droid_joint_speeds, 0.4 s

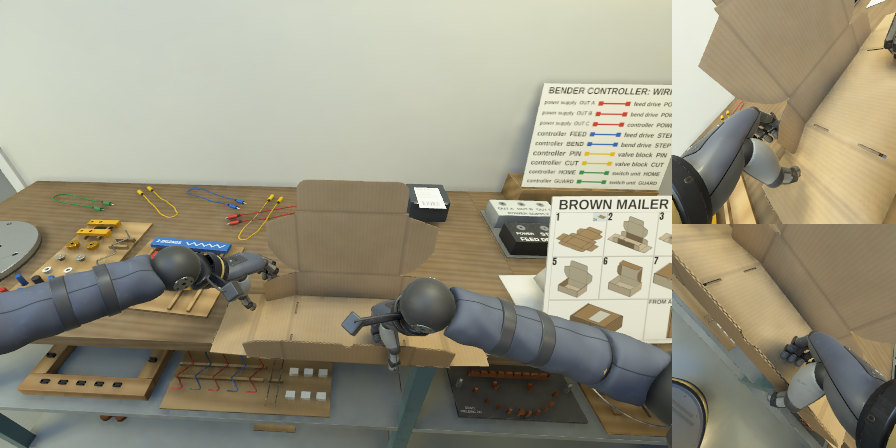R joints 55 39 -72 118 42 -85 60, 456 -99 904, -19 -5 -98, 96 21 -20, 55, tips 15 11 124, 21 81 125, 4 82 125, -12 83 122, -28 85 109. L joints 71 52 -88 101 61 -35 27, 580 157 926, 9 -15 -98, -83 53 -16, 55, tips 15 -12 124, 20 -82 126, 4 -82 125, -13 -83 122, -27 -84 109. Torso joints 730. Base. Camera 133 1 1455, 80 -1 -61, -1 -100 0

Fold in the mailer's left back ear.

[0.00, 0.00, 0.00, 0.00, 0.00, 0.00, 0.00, 0.37, 0.000, 0.000, 0.000, 0.000, 0.000, 0.000, -0.002, 0.002, -0.001, 0.000, 0.000, 0.000, 0.000, 0.000, 0.000, -0.12, -0.12, 0.10, 0.30, -0.48, -0.19, 0.45, 0.43, 0.000, 0.000, 0.000, 0.000, 0.000, 0.000, 0.000, 0.000, 0.000, 0.000, 0.000, 0.000, 0.000, 0.000, 0.000, 0.000, 0.000, 0.000, 0.000]
